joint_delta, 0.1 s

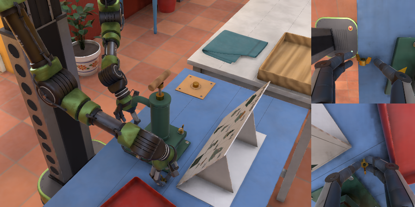R joints -4 15 64 39 -64 106, 576 -128 778, 0 0 -100, -42 -91 0, 8, tips 0 -13 144, 12 11 146, -12 13 146. L joints -52 -22 103 -35 -57 -119, 291 35 776, 0 0 -100, 100 -8 0, 48, tips 0 33 145, 12 -32 146, -12 -32 147. Torso joints 710. Base. Camera 953 -738 1737, -43 64 -64, 84 55 -1

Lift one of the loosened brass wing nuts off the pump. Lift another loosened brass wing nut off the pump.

R500500500500500500492t500507497i500494498m500491497 L500500499500501500501t500500500i500500500m500500500 B500500500
